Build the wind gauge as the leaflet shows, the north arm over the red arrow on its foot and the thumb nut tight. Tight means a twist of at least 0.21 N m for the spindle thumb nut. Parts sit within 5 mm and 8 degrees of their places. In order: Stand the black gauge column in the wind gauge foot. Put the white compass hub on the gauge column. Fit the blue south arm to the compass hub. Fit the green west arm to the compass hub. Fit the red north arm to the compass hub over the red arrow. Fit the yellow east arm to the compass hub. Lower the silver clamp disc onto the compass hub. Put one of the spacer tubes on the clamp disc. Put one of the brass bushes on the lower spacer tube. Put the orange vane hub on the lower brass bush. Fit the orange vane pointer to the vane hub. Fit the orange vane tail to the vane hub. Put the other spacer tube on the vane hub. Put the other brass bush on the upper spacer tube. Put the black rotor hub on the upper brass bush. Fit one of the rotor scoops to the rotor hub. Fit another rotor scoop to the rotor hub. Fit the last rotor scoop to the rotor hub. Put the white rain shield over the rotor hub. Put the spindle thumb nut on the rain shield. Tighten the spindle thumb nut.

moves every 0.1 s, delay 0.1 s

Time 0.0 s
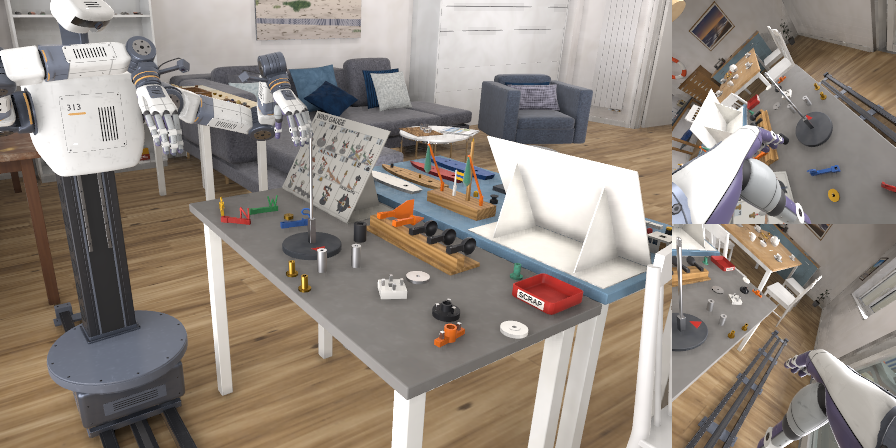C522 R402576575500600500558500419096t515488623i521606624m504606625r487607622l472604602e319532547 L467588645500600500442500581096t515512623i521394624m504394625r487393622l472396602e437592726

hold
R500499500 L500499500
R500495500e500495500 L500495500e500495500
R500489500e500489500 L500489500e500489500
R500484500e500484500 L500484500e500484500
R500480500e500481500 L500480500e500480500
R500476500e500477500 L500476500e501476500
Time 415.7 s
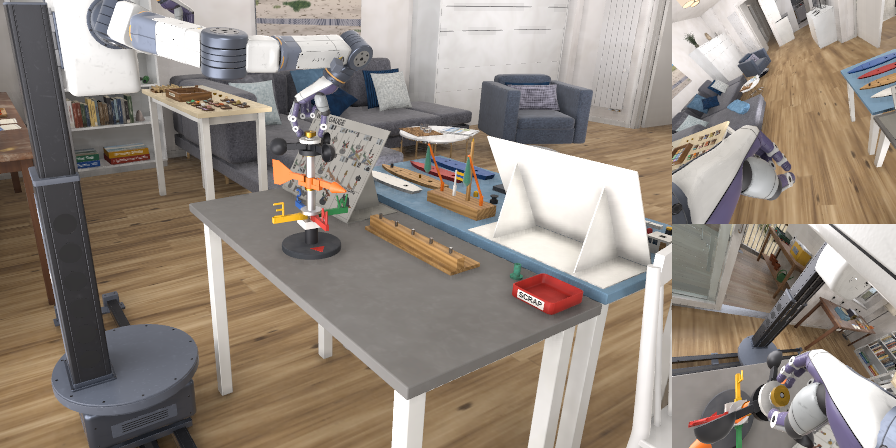C522 R486572594500600500402500522037t515521624i524573625m506573625r490540566l479539560e444523550 L367523777511599491438500421000t515462625i516444626m506456574r490460566l478461559e265496761

Rt500506499i499497499m500498499
R499500499t500504500i500494500m500495500
Rt500499500i500495500m500496500
Ri500496500m500496500
Rt500501500i500499500
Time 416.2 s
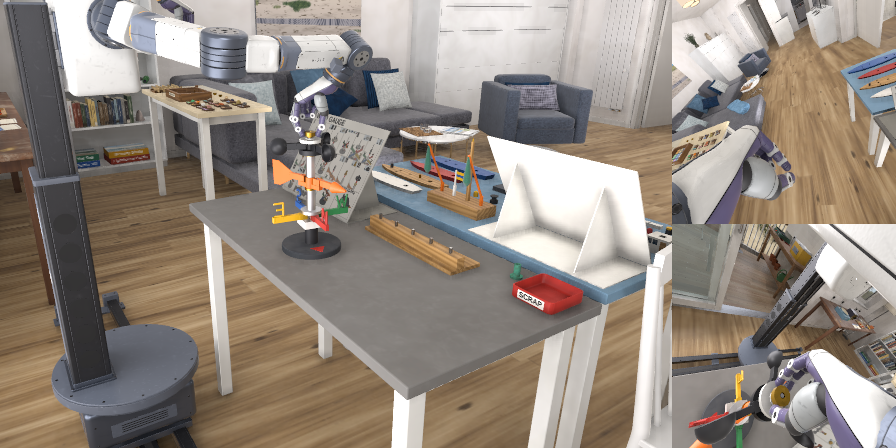C522 R486572594500600500402500522025t515525624i524564626m506566625r490540566l479539560e444523550 L367523777511599491438500421000t515462625i516444626m506456574r490460566l478461559e265496761

Rt501506499i499498499r500500499l500500499
Rt501509498i499496499m500498499r500500497l501500497
Rt501509498m500497499
R500500500500501500500t501510498i499495499m500496499r500500497l501501497
R500500500500516500500t501511497i499494498m500495498r500500497l501500497
R500500500500538499500l500500498
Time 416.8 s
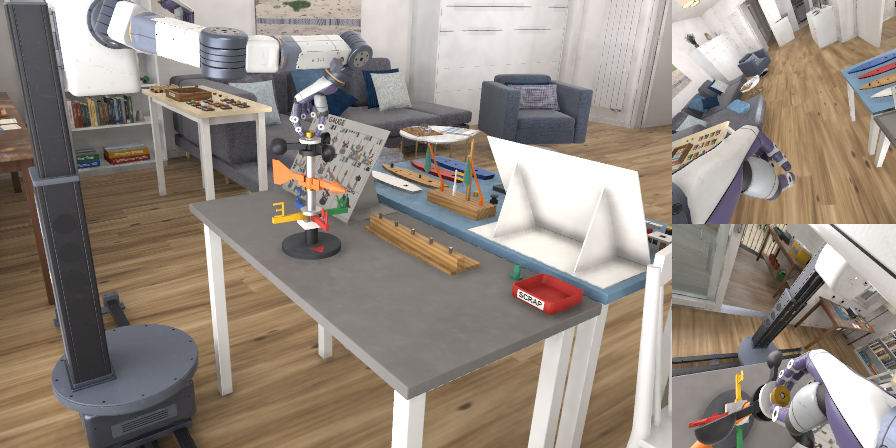C522 R486572594500600500403500524022t515527624i524564625m506565625r491540562l479540556e444523550 L367523777511599491438500421000t515462625i516444626m506456574r490460566l478461559e265496761

R500500500500553499500t501513497i499492498m500493498r500500497l500500498e476486467
R500500500500557500500m500493498l500500498
R500500500501558500500t501515496m500492497r499500497l500501498
R501500500501558499500t502516496i499491498r499501498l500501498
R501500500501557499500r500501498
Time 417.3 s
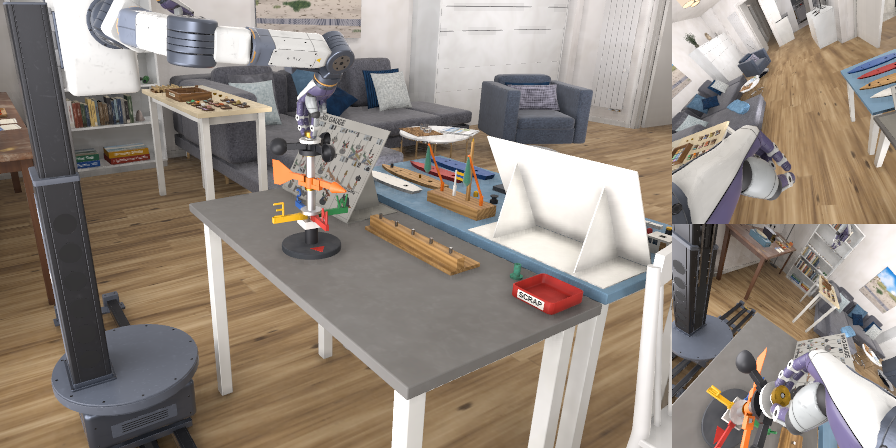C522 R485572594500600499461501592021t514528624i524563625m506565625r490540558l479540553e432516535 L367523777511599491438500421000t515462625i516444626m506456574r490460566l478461559e265496761

R501500499501558499500i498491497l500501499
R500500499501553499500m499492497r500501499
R501500499500544499500
R501500499500538500500e485486493
R501500499500535500500r500501499l500501499
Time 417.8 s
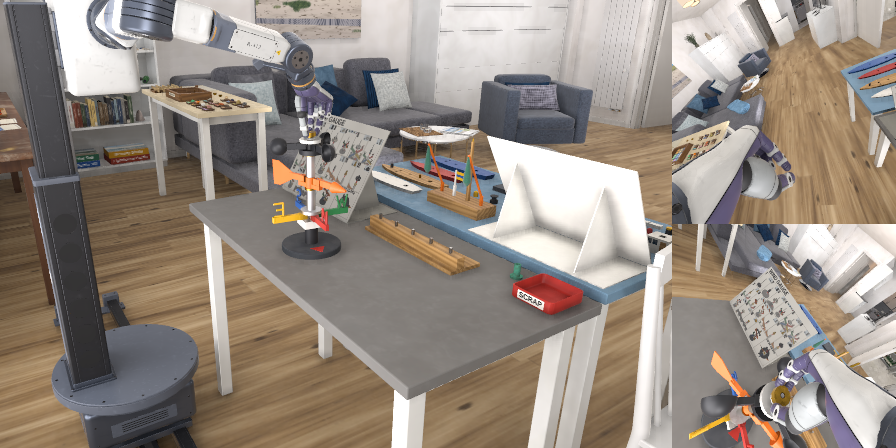C522 R485572594499600499548501588021t515528624i524563625m506565625r490542557l478541551e416502524 L367523777511599491438500421000t515462625i516444626m506456574r490460566l478461559e265496761

R501500499500534499500
R500500498500533499500
R500500498500534499500
R500500499500537500500
R501500499500540500500
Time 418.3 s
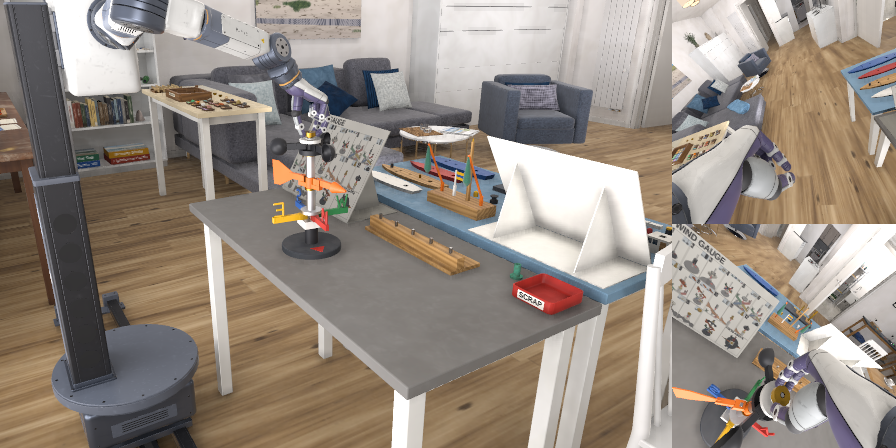C522 R485572595500600500589500545021t515529624i524564625m506565625r490542556l478542550e413499522 L367523777511599491438500421000t515462625i516444626m506456574r490460566l478461559e265496761

R501500498500537499500
R501499498500522499500
R501500498500508500500t500515495r499501500
hold
R500500498
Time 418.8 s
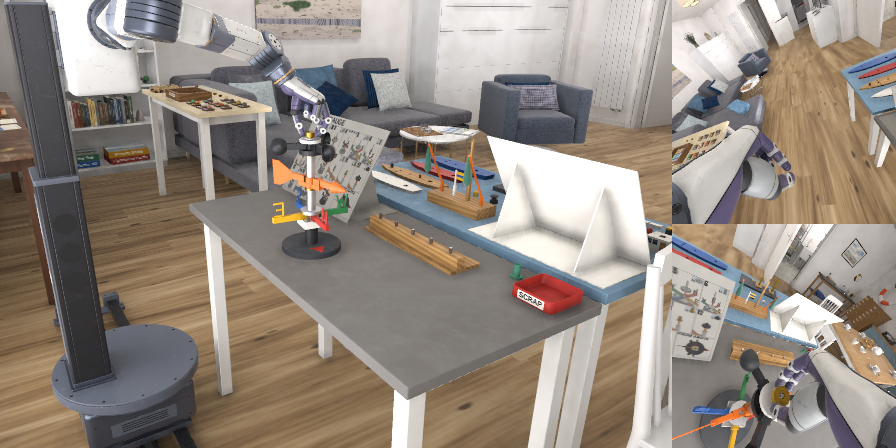C522 R486572595500600500600500506021t516528624i524563625m506565625r490543556l478542550e417503524 L367523777511599491438500421000t515462625i516444626m506456574r490460566l478461559e265496761

Rt499514496i499492497m500493497
R500500498499499500500t500506499i500496499m500497499
R500500498499497500500t500499500i500501500m500501500
R500500498500486501500t500498500i499503500m500503500
R499501499500471501500t500496500i499505500m500505500
R499501499500462501500t499494500i500509500m500507500r500499502l500499501
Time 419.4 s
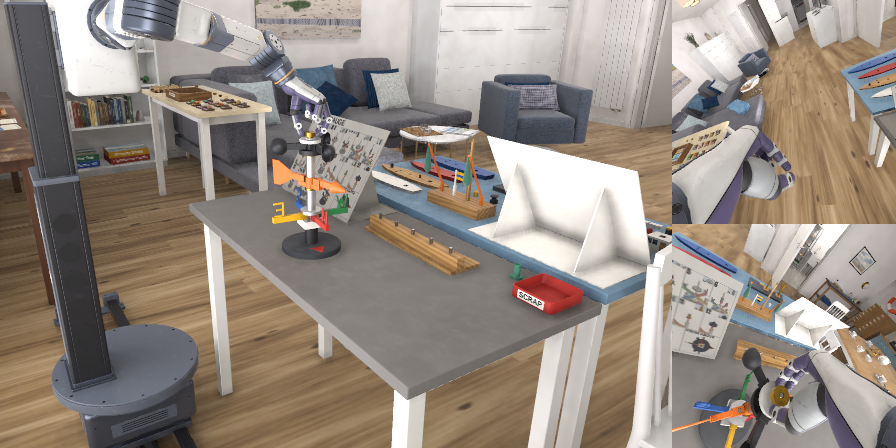C522 R486572594500600500598500519026t516525624i524566625m506567625r490543556l478542550e416502524 L367523777511599491438500421000t515462625i516444626m506456574r490460566l478461559e265496761

R500500500501462500500i500508500r500498506l501498505
R501499500501465500500t499497500i500504500r500499504l500498504
R501499500501466500500r501497504l501498505
R501499500501467500500i500499500r501498504l500500503
R501499500501465500500l500500503
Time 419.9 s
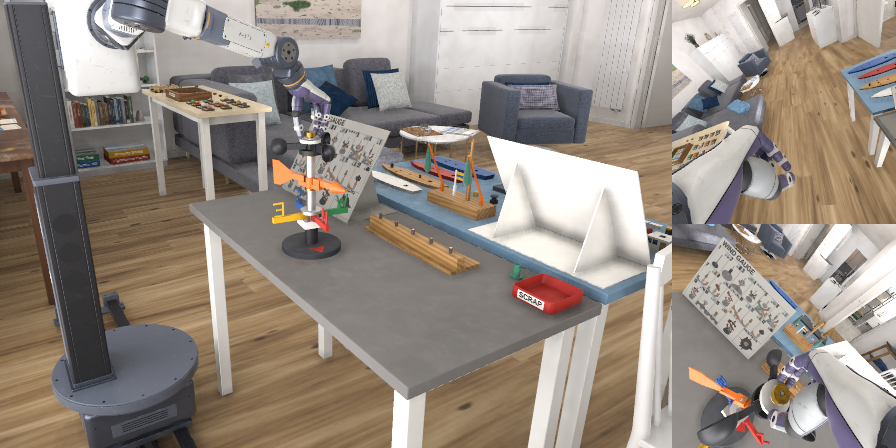C522 R485572594499600499568501573038t515520624i524574625m506573625r490540562l478539556e413498523 L367523777511599491438500421000t515462625i516444626m506456574r490460566l478461559e265496761

R501500501500463500500t500501500r500500502l500500502
R501500501500460500500r499501502l501499502
R500501501500453500500
R500500501501446500500
R501500501500443500500
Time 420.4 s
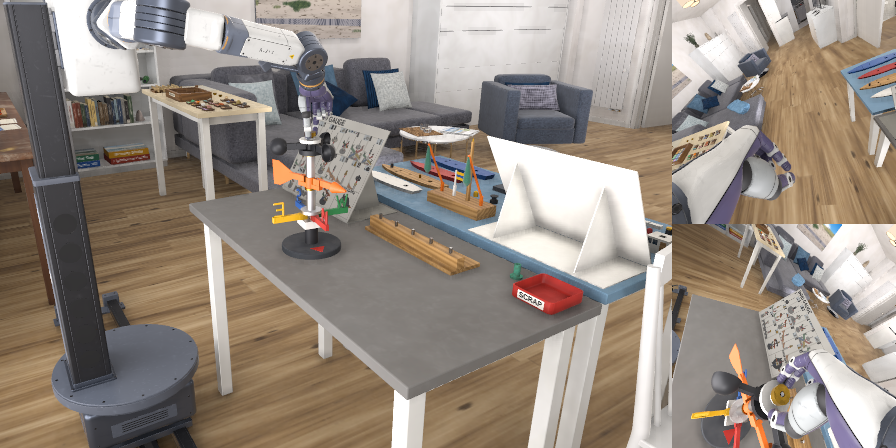C522 R486572594500600499501501600037t515521624i524573625m506573625r490540566l479539559e420507526 L367523777511599491438500421000t515462625i516444626m506456574r490460566l478461559e265496761

R501500500500443500500e538530533
R500501500499443500500
R500500500499443500500
R500501500498442500500
R500500500498451500500
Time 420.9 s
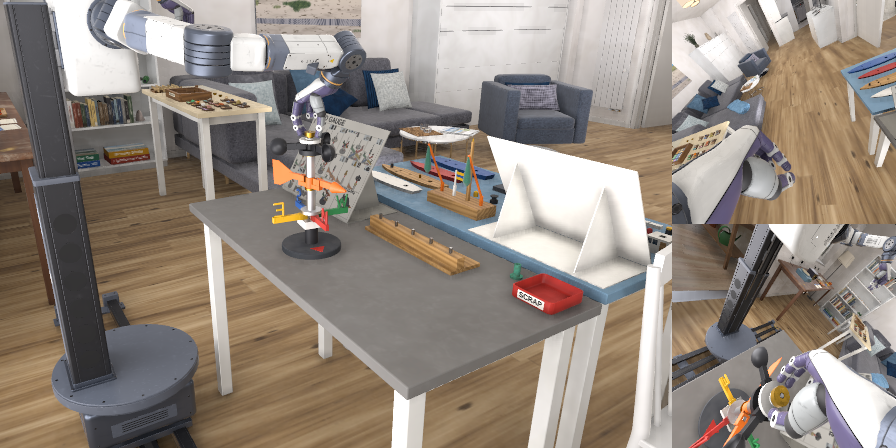C522 R486572594501600501416500554037t515521624i524573625m506573625r490540566l479539559e438521542 L367523777511599491438500421000t515462625i516444626m506456574r490460566l478461559e265496761

R500500500498472500500
hold
hold
R500501499499500500500
Rt500503500i500497500m500497500
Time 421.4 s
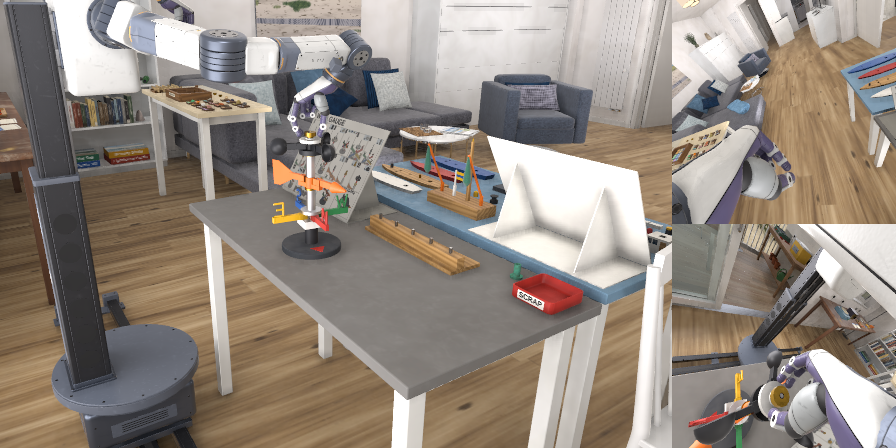C522 R486572594501600500402501522037t515521624i524573625m506573625r490540566l479539559e444524550 L367523777511599491438500421000t515462625i516444626m506456574r490460566l478461559e265496761

Rt500505500i500494500m500495500
Rt500506499i500497500m500498500
Rt500504500i500495500m500496500
Rt500503500i500495500m500496500
Rt500498500i500495500
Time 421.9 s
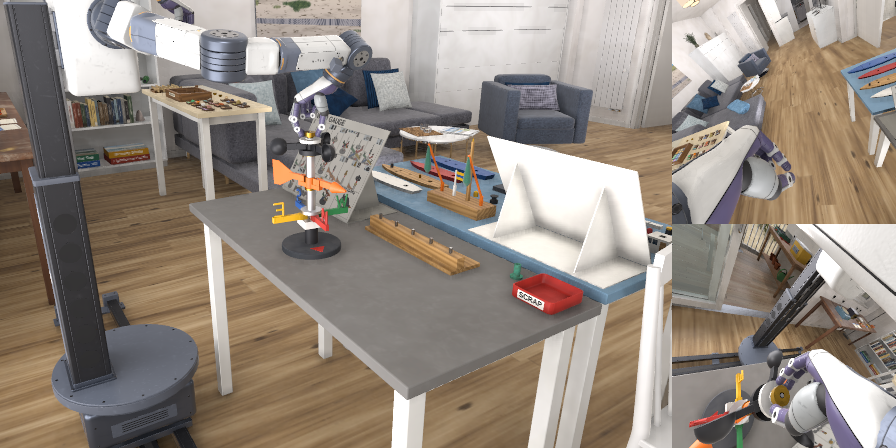C522 R486572594501600499402501522026t515526624i524567625m506568625r490540566l479539559e444524550 L367523777511599491438500421000t515462625i516444626m506456574r490460566l478461559e265496761

Ri500499500m500495500
Rt500506499i499497499m500498499
R501500500500501500500t501513497i499494498m500496498r500500497l500501498
R501500499500518500500t501516496i499492497m500495497l501500497
R500500499500540500500t501511497i499494498m500495498r500500497l501500497
R500500499500555500500t501510498r500500497l501501498e474485465
R500500499501558499500t502511497i499492498m500495498l501500498
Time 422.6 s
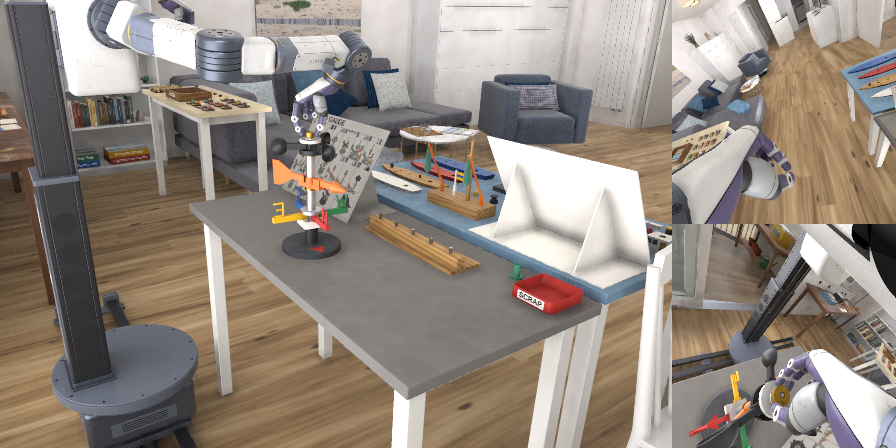C522 R486572594500600499411501546022t514528624i524565625m506565624r490540563l479539557e441523546 L367523777511599491438500421000t515462625i516444626m506456574r490460566l478461559e265496761

R500499499501558499500t503513497i499491498m500494498r500500497l500500498
R500499500501558500500t503514496m500493498l500500498
R500500500500559500500r500501497l500500498
R500500500500558499500i498491497l500501498
R500500499501552499500r500501498l500501498
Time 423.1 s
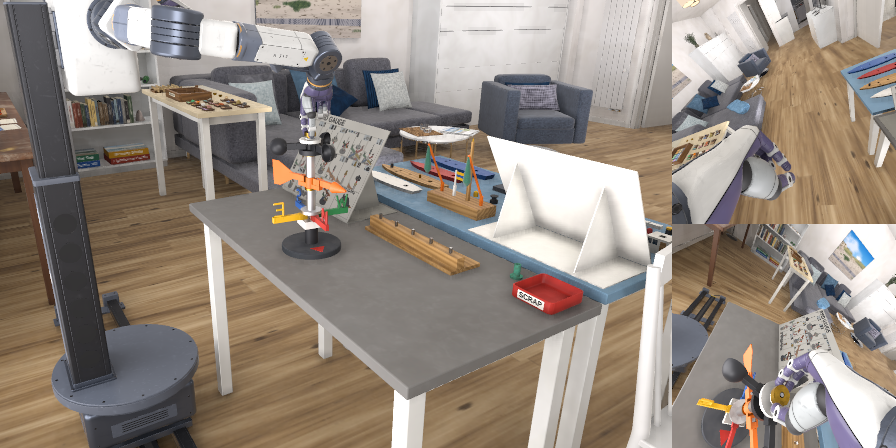C522 R486572594499600498492502600021t515529624i525565625m506565625r490540559l479540553e424510529 L367523777511599491438500421000t515462625i516444626m506456574r490460566l478461559e265495761

R500500499501543499500e479480489
R500500499500538499500
R500499499500535499500t503514496r500501499l500501499
R499500499500533499500t502512497i498491498m500495498
R499500500500533500500t502513497m500494498r500501499
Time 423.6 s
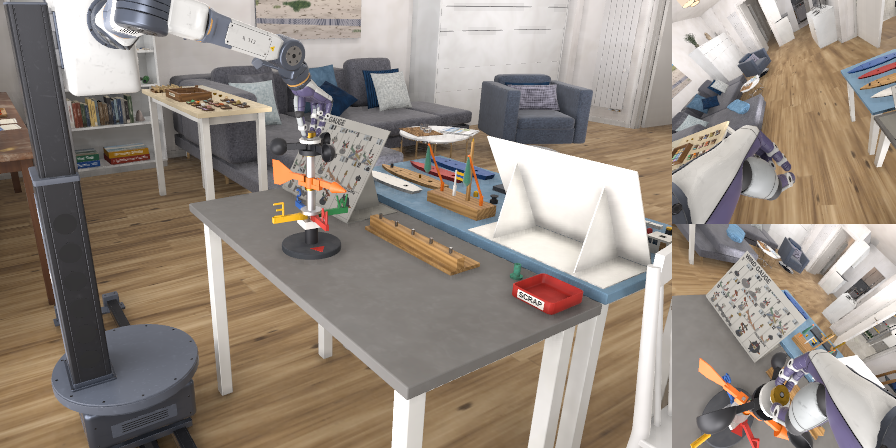C522 R486572594499600499564501577021t515529624i524565625m506565625r490541557l478541551e414499523 L367523777511599491438500421000t515462625i516444626m506456574r490460566l478461559e265496761

R499500500500535500500t502514496i498490497r499502499
R500500500500538500500
R500500499500542499500
R501500499500535499500
R501500499500519499500
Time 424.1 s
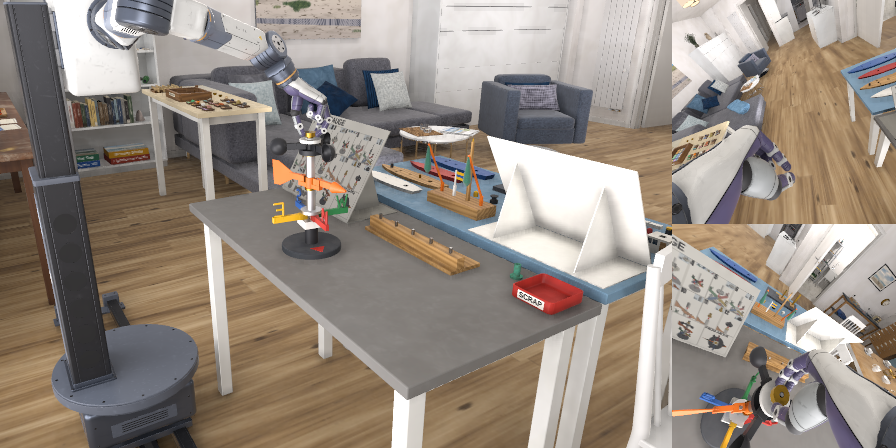C522 R485572594499600500597501523021t515529624i524566625m506565625r490543556l478542551e415500523 L367523777511599491438500421000t515462625i516444626m506456574r490460566l478461559e265496761

Rt503512497i498491498m500495498
Rt502509498i498493498m500497499
Rt502511497i498492498m500496498
Rt501507498i499494498m500498499
R500500500500499500500t500503500i500498500m500499500
